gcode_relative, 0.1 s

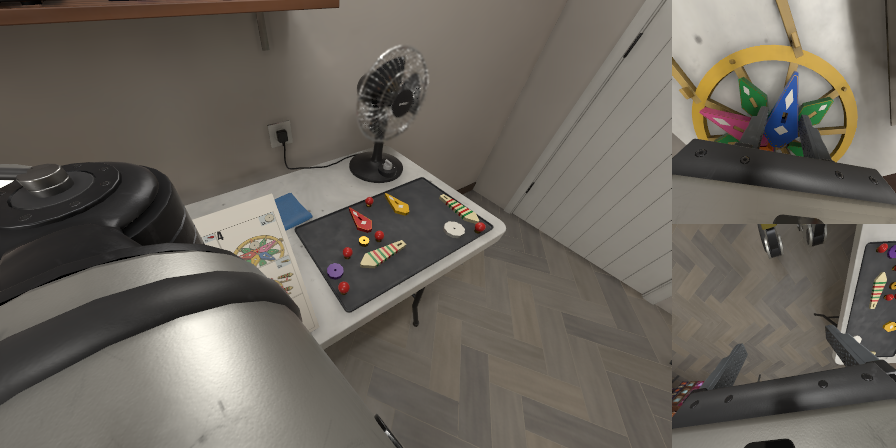R 384 -121 1138, 0 0 -100, 0 100 0, 110. L -25 640 795, 0 0 -100, -75 -66 0, 43. Base. Head 49 46. Camera 93 61 1267, 46 52 -72, 75 -66 0

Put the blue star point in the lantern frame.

T2 G91 G1 X0.0 Y0.0 Z-1.0 A0.0 B0.0 C0.0 S33.1
